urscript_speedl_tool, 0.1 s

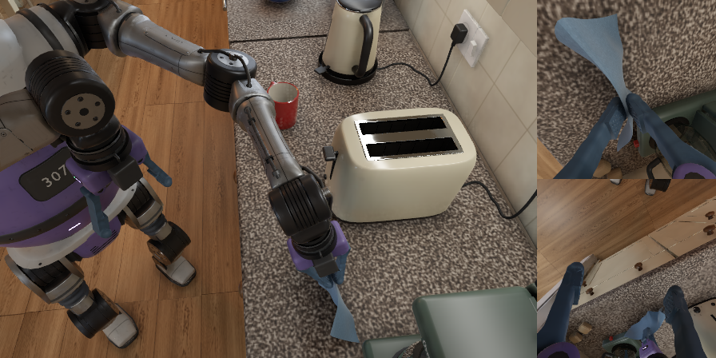R -210 461 297, 0 100 0, 64 0 77, 100. L 102 623 241, 32 94 -12, 92 -28 27, 2. Camera 713, -1 81 59, 100 1 0

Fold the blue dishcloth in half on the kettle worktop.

speedl(in_tool([0.000, 0.001, 0.000, 0.00, 0.00, 0.00]), a=5) # right
rq_move(0) # right
speedl(in_tool([0.000, -0.179, -0.023, -0.53, 0.01, 0.03]), a=5) # left
rq_move(244) # left
